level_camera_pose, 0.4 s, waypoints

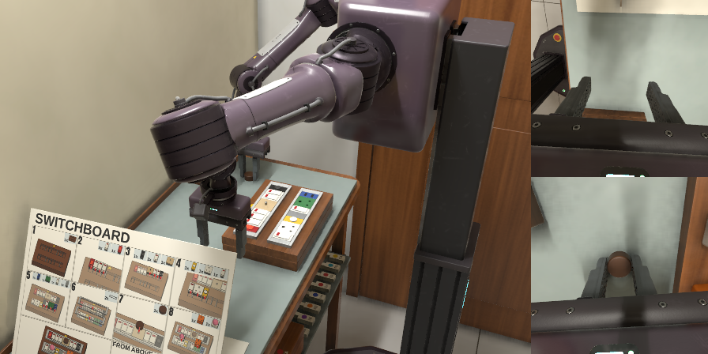R -55 900 1448, 0 100 0, -91 0 40, 29. L -93 754 939, 0 100 0, -92 0 39, 70. Base. Camera 935, -1 53 85, 100 1 0
R486725612500600500409500540029 L477689485500600500408500539070 B500500500

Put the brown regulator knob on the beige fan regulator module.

R486718612500600500409500540000
